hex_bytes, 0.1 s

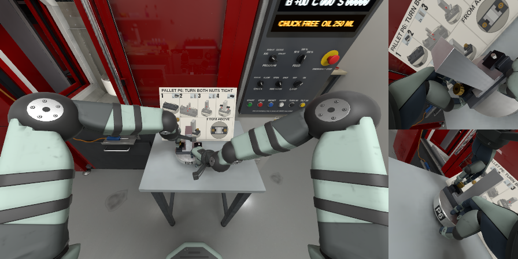R 1 530 344, -18 98 12, -45 -19 87, 22, tips 13 15 105, 12 64 105, 5 36 62, -9 34 55. L -79 483 418, -2 100 -1, 4 -1 -100, 22, tips 13 -15 104, 13 -64 105, 5 -36 57, -8 -35 51. Base. Head 0 43. Camera 1480, 0 69 73, 100 0 0

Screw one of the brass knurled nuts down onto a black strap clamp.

800800800800800800C26800800800800800800800800800800800800800800800800800800BA280080080080080080080080380F80080580C800800800800800
